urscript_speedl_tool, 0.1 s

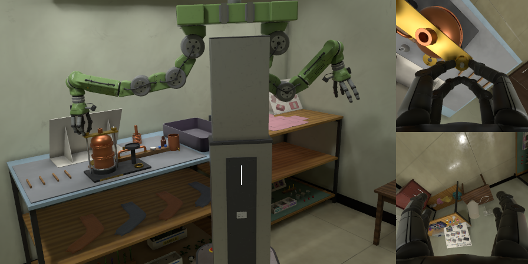R 738 320 1757, 34 94 3, -9 0 100, 126, tips 18 -74 147, 18 74 147, -18 74 147, -18 -74 147. L -588 436 1675, 0 100 -1, -29 -1 -96, 20, tips 19 18 146, 18 -18 146, -18 -6 145, -18 4 146. Base. Camera 1454, -1 26 96, 100 4 0

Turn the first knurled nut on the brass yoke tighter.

speedl(in_tool([0.000, 0.000, 0.000, 0.00, 0.00, 0.00]), a=5) # right
rq_move(0) # right
set_thumb([0.000, 0.000, 0.000]) # right
set_index([0.000, 0.000, 0.000]) # right
set_middle([0.000, 0.000, 0.000]) # right
set_ring([0.000, 0.000, 0.000]) # right
speedl(in_tool([0.006, -0.001, -0.005, 0.00, 0.00, 0.00]), a=5) # left
rq_move(244) # left
set_thumb([0.007, 0.093, 0.047]) # left
set_index([-0.020, -0.140, 0.090]) # left
set_middle([0.000, -0.125, 0.095]) # left
set_ring([0.000, 0.134, 0.100]) # left
set_base([0.000, 0.000, 0.00])
